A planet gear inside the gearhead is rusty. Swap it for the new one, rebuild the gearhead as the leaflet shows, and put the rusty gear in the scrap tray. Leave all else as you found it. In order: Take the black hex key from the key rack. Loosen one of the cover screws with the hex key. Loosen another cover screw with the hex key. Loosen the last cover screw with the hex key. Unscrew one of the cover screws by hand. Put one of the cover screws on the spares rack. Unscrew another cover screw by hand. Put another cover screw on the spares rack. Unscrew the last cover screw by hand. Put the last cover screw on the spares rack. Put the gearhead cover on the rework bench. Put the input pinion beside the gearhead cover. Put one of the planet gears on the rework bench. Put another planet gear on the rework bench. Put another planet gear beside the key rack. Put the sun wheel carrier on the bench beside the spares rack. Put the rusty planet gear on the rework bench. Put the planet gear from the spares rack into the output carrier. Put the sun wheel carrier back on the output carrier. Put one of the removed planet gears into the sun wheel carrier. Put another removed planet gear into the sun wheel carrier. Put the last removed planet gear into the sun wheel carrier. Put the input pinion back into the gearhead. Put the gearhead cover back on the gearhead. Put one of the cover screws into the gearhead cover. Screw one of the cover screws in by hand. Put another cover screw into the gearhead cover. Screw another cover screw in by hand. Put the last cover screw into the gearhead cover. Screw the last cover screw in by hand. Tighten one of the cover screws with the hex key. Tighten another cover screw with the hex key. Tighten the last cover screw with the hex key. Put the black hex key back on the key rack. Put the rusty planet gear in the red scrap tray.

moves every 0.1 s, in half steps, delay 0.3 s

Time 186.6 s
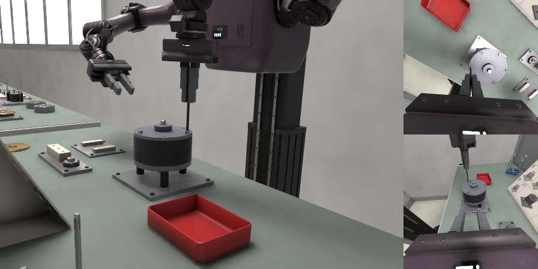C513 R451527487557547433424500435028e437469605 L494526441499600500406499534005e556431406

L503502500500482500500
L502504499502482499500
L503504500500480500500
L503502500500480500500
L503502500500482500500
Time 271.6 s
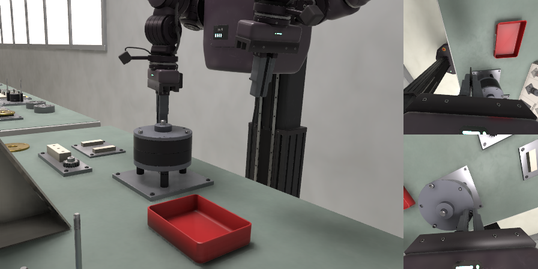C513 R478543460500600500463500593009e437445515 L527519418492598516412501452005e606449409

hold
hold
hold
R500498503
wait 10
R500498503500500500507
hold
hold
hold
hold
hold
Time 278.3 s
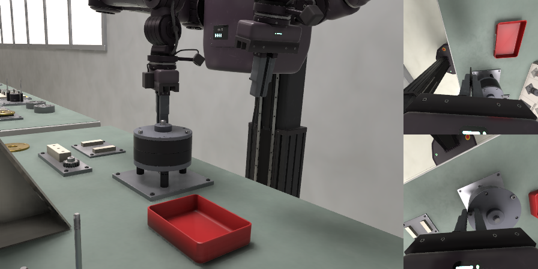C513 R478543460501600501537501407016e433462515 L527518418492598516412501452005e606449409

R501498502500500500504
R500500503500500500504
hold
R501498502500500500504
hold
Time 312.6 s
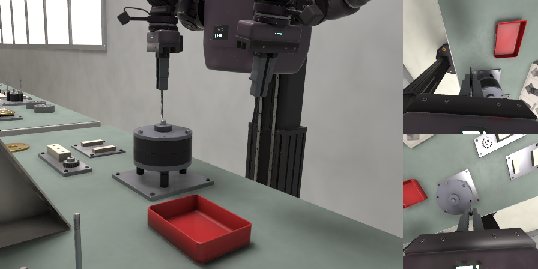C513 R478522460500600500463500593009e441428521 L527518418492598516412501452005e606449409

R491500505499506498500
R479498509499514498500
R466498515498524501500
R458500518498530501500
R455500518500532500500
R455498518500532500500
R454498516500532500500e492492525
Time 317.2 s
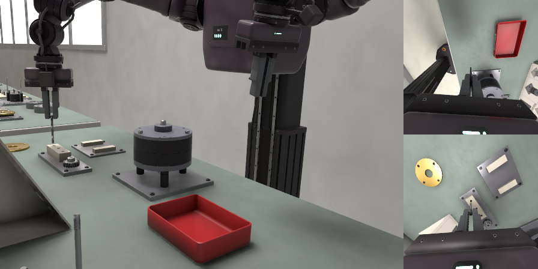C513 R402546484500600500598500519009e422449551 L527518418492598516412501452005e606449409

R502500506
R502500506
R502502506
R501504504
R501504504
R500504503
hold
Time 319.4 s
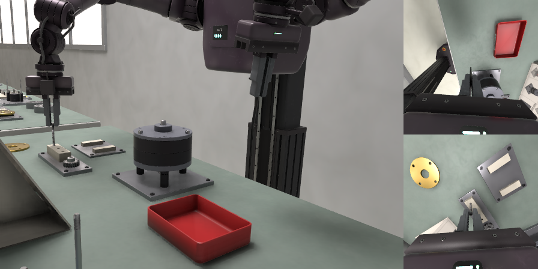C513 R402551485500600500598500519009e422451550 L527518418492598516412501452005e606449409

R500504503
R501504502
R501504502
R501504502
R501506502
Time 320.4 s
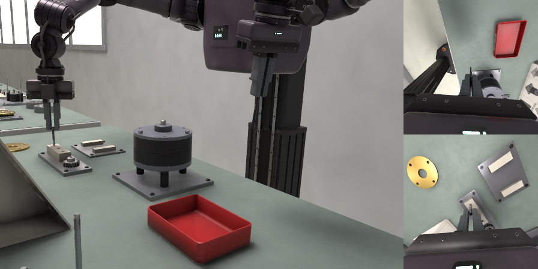C513 R402554484500600500598500519009e421453550 L527518418492598516412500452005e606449409

hold
R501500502500500500510
R501500502
hold
hold
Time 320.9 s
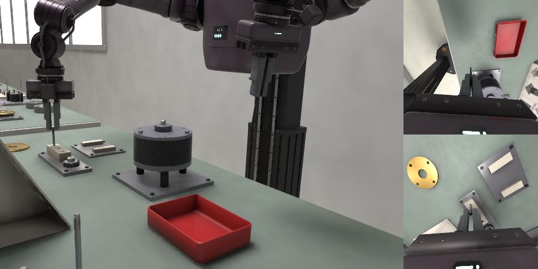C513 R402554485500600500598500519009e421453550 L527518418492598516412501452005e606449409

hold
hold
hold
hold
hold
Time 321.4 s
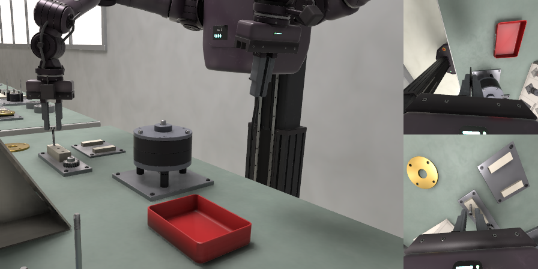C513 R402554485500600500598500519019e421453550 L527518418492598516412501452005e606449409

R501488502
R503478500500502500500
R512470496500506500500
R522466490500512500500
R535464477500522500500
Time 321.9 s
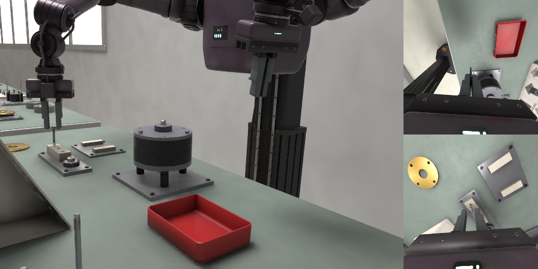C513 R402552484500600500598500519019e421452550 L527518418492598516412501452005e606449409

R546468468500530500500
R552472466500532500500
R552472466500532500500
R551470467500532500500e508486468
R551470467500532500500e514474463
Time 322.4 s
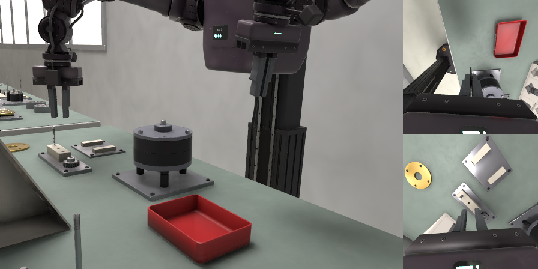C513 R409545479500600500600500503019e422449549 L527518418492598516412501452005e606449409

R552470466500532500500
R552470466500534500500e516478462
R551470467499534498500e518472462
R551474467499532498500e523470461
R552484463500532500500e525478454
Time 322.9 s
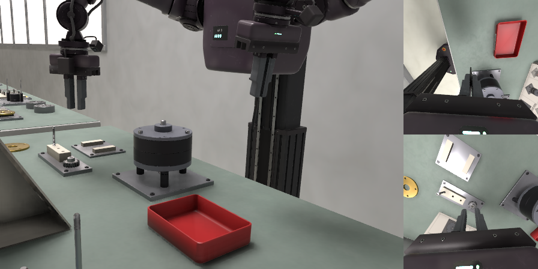C513 R425536468500600500595500469019e425445541 L527519418492598516412501452005e606450409

R556494461500532500500
R557500459500532500500
R557504459500532500500
R556504461499532498500e527498450
R557504462499532498500
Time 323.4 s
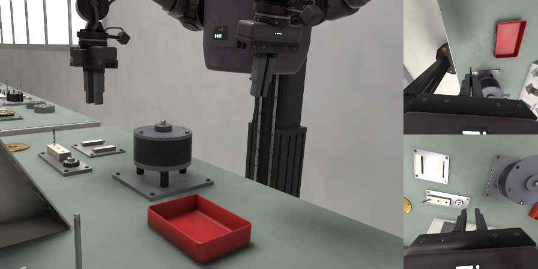C513 R439532458500600500581500441019e431439530 L527518418492598516412501452005e606449409

R557504462500532500500e530504448
R557506459500532500500
R556504458498532501500e534510450
R554506462498532501500e541502452
R549506466500530500500
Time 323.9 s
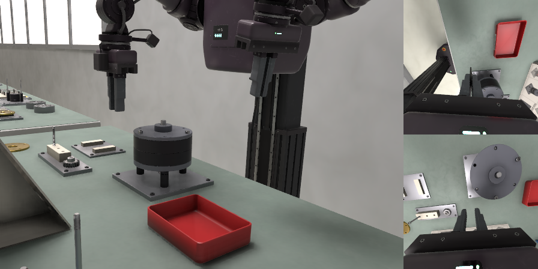C513 R455533446500600500559500419019e437440517 L527518418492598516412501452005e606449409

R543510471499524498500
R526518484499514498500
R507526499
R499524506
R499518506
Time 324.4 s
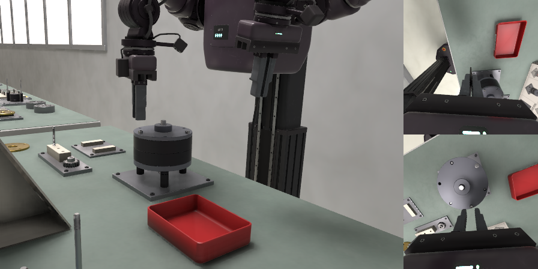C513 R469536436500600500536500407019e447443505 L527519418492598516412500452005e606449409

hold
hold
R500498503
hold
hold
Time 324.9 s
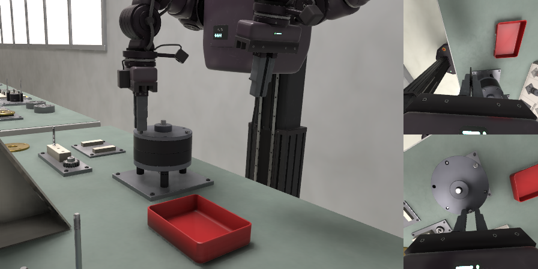C513 R469541436500600500535500406019e447446503 L527518418492598516412501452005e606449409

hold
hold
R499498506
hold
R500498503
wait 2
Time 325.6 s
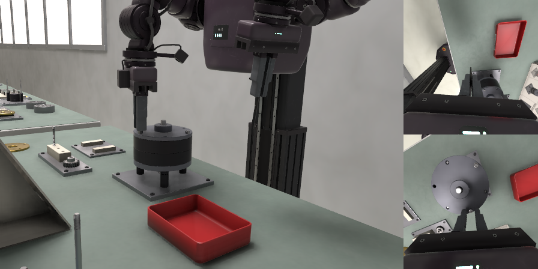C513 R468541436500600500535500406019e446446503 L527519418492598516412501452005e606449409

R500504503500500500503
R500506503
R501508504
R501508504
R501506504498500501503
R501502502498500501495
R502500503500500500500
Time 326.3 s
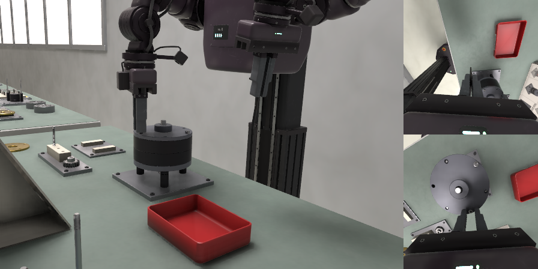C513 R468542436500600500535500406019e446447503 L527518418492598516412501452005e606449409

hold
R500498503500500500505
R500498503500500500504
R500498503500500500504
hold
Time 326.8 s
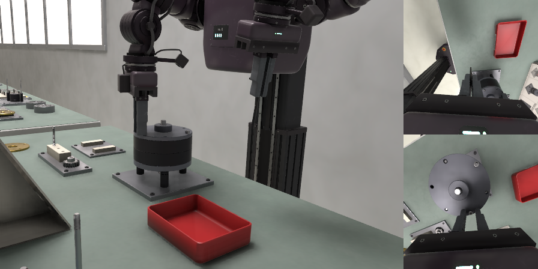C513 R469543436500600500535500406020e446447503 L527518418492598516412501452005e606449409

hold
hold
R501500504500500500497
hold
hold
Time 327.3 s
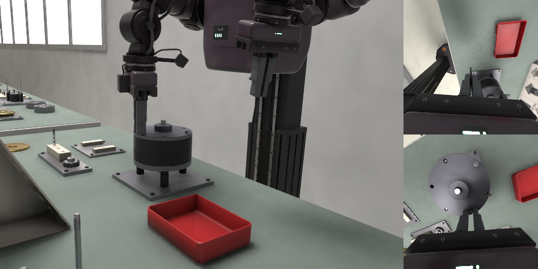C513 R468543436500600500535500406011e447447503 L527518418492598516412501452005e606449409

R501500504500492500500
R501500504500454500497e510484497
R501500504500412500500
R501500504500394500500
R501500504500390500500
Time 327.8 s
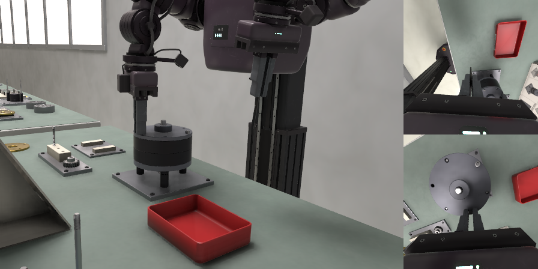C513 R468543436500600500542500409009e447447503 L527518418492598516412501452005e606449409

R501500504500390500500
R499500506500390500500e529468495
R499500506500390500500e525476496
R498500504500390500500e513490494
R498500504500392500500e506498495
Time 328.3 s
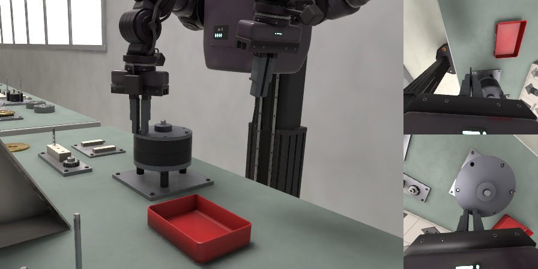C513 R469543436500600500599500487009e451439502 L527519418492598516412501452005e606449409

R498500504498392501500e502504496
R497500505498390501500e500508497
R497500505501398502500e502504496
R495500504501438502500
R497500502500478500500
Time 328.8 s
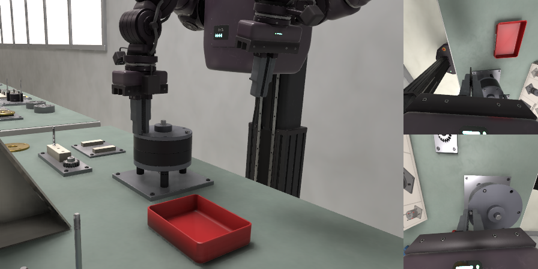C513 R469543436500600500561500579009e454435502 L527519418492598516412501452005e606449409

hold
hold
R500498503500500500500
hold
hold
hold
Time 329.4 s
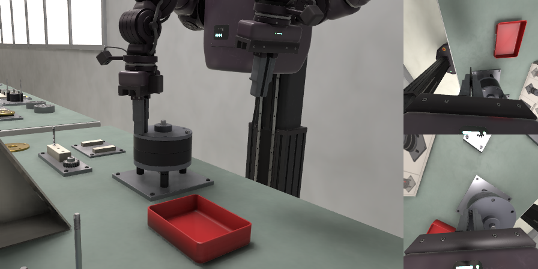C513 R469543436501600500525500597009e454435502 L527518418492598516412500452005e606449409

R501498504500500500500
hold
hold
hold
R501498504500500500507
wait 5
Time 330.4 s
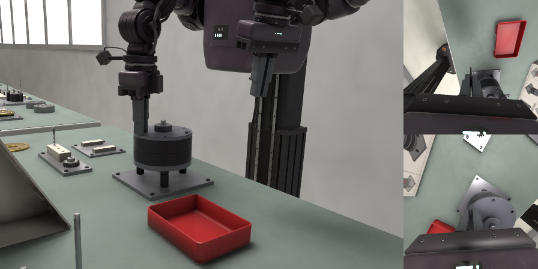C513 R469543436501600500525499597009e454435502 L527518418492598516412501452005e606449409

hold
R498500501498512501500
R496500501498528501500
R495500504498556501500
R498498504500586500500
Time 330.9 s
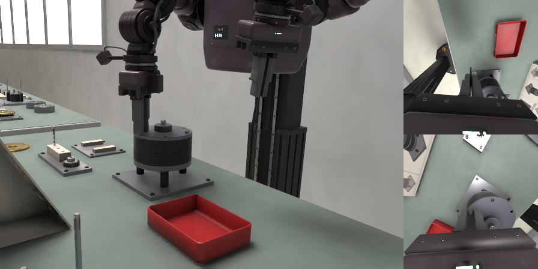C513 R469543436501600500526499597016e454435502 L527518418492598516412501452005e606449409

R500498503500604500500
R500498503500610500500
R501498504500610500500
R501500504500608500500
R500500503500608500500
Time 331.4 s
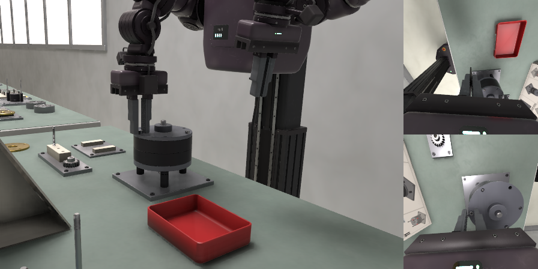C513 R468543436500600500577500564016e450440503 L527518418492598516412501452005e606449409

R500498503500610500500
R502498503500610500500e499512496
R502498503500610500500e506496495
R501498504500610500500e506500495
R501500504500610500500e505502496
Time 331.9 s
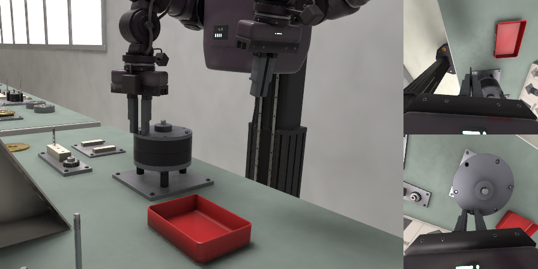C513 R468543436500600500590500456016e445450503 L527518418492598516412501452005e606449409

R500498503500610500500e502504496
R500498503500608500500e503502495
R500500503500610500500e505502496
R501500504500610500500e503506498
R502498503500610500500e503502498
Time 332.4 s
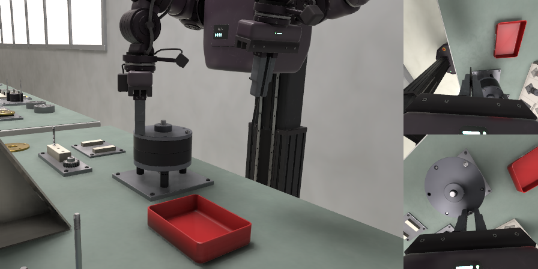C513 R468543436500600500517500401016e446449503 L527518418492598516412500452005e606449409

R501498504500610500500e505496496
R500498503500610500500e503500498
R500498503499610498500e503502498
R500498503499610498500e500504497
R500498503500608500500e502502496
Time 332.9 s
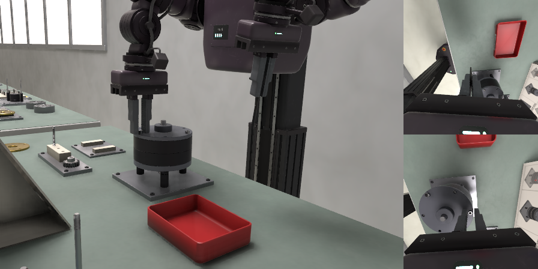C513 R469543436500600500417500445016e446449503 L527518418492598516412501452005e606449409

R501498502500580500500
R502500503500536500500
R501500504500508500500
R501498504500500500495
hold
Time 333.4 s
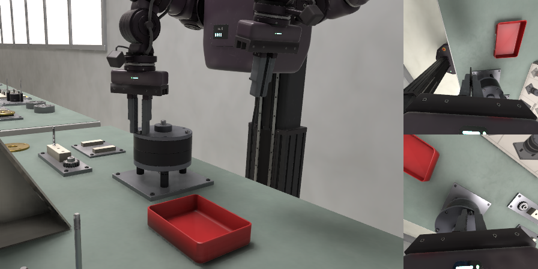C513 R469543436500600500404500529016e445450503 L527519418492598516412501452005e606449409

R500498503500500500495
hold
R500500503500500500497
hold
R498498504498500501497
hold
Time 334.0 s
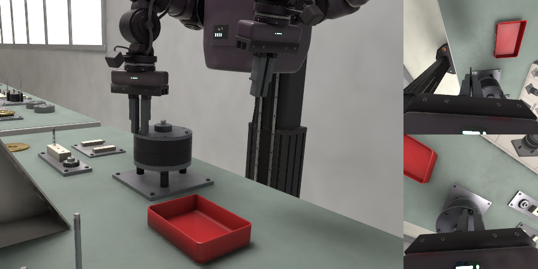C513 R469543436500600500405500530011e445450503 L527518418492598516412501452005e606449409

hold
R498498504500470500500
R498498504500426500500e515478496
R498500504500398500500
R498500504498390501500
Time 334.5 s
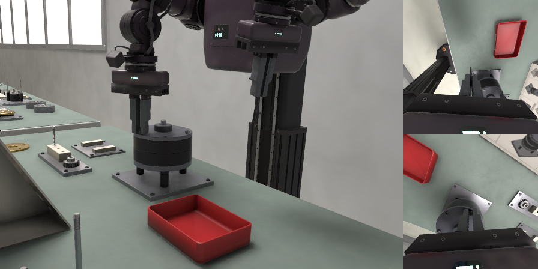C513 R469543436500600500404500527009e445450503 L527519418492598516412501452005e606449409

R498500504498390501500e522468493
R498500504500388503500
R498500504500388503500
R498500504501390502500
R497500502501390502500
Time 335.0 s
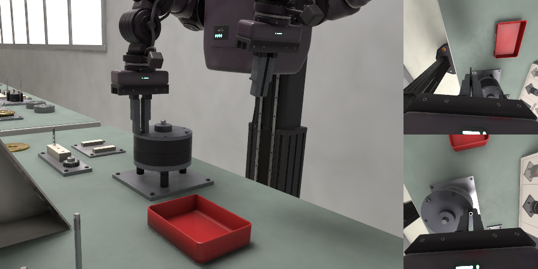C513 R469543436501600499423500437009e449443503 L527518418492598516412501452005e606449409

R497500502498390501500e516484495
R497500502498390501500e507494497
R497500502498388501500e505502496
R497500502498388501500e505502496
R497500502498390501500e502504496
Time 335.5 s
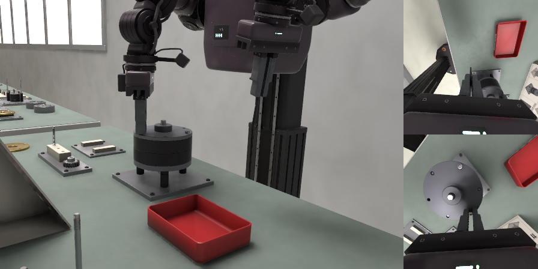C513 R469543436501600500506500400009e454436502 L527518418492598516412500452005e606449409

R496500501498390501500e502504496
R497500500498390501500e503502495
R497500500498390501500e503504495
R498500501498390501500e499506496
R498500501498390501500e500506497
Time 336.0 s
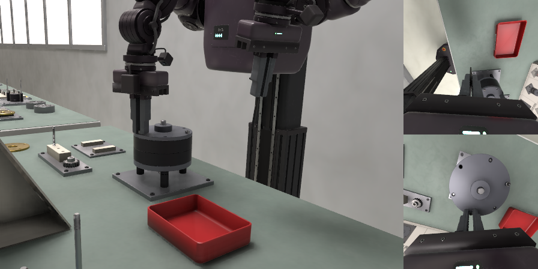C513 R469543436501600500590499456009e454435502 L527518418492598516412500452005e606449409

R498500501498390501500e505502496
R498500501498388501500e506500495
R498500501500390500500e503502495
R498500501500408500500e502506496
R501500502498438501500e498510497
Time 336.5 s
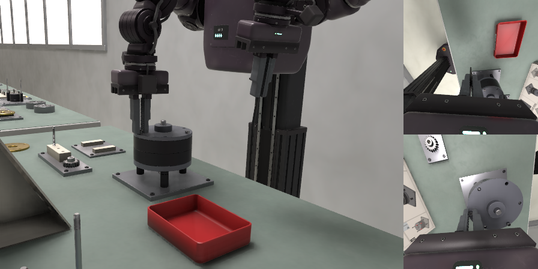C513 R469543436500600500577500563009e454435502 L527518418492598516412501452005e606449409

R500500503498468501500
R500500503500488500500
hold
hold
R500500503500500500507
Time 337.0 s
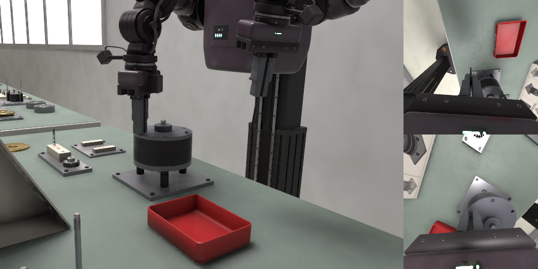C513 R469543436500600500527500596009e454436502 L527518418492598516412501452005e606449409

hold
hold
hold
hold
R502498503500510500500
R502498503500526500500
